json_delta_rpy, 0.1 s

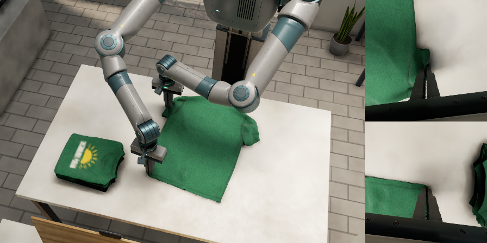R 700 -130 15, 10 0 -100, 0 -100 0, 3. L 375 -184 21, 0 0 -100, 10 -100 0, 4. Base. Camera 1282 241 1405, -51 -20 -84, -37 93 0

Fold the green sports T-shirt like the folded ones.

{"left": {"position": {"x": -1.2, "y": -6.2, "z": 2.4}, "grip": 0.04}}
